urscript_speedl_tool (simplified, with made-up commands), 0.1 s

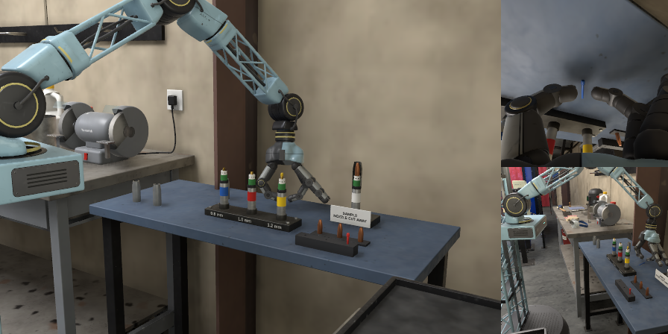R 102 422 1531, -1 98 -18, 98 -2 -20, 21, tips 0 -23 157, 30 123 158, 0 21 160, -30 123 158. Camera 449, 0 20 98, 100 0 0

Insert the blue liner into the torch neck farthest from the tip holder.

speedl(in_tool([0.002, 0.000, 0.004, 0.00, 0.00, 0.00]), a=5)
rq_move(220)
set_thumb([0.000, 0.000, 0.000])
set_index([0.000, 0.000, 0.000])
set_middle([0.000, 0.000, 0.000])
set_ring([0.000, 0.000, 0.000])
